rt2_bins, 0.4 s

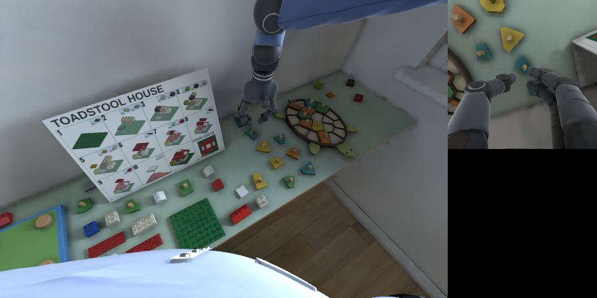R 648 17 77, -1 -1 -100, -25 97 -1, 18, tips 0 -21 176, 15 19 178, -15 19 178. Base. Camera 127 14 613, 56 13 -82, 22 -97 0

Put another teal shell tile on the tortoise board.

0 127 132 116 129 127 130 226 128 128 128 128 128 128 128 128 128 128 128 128
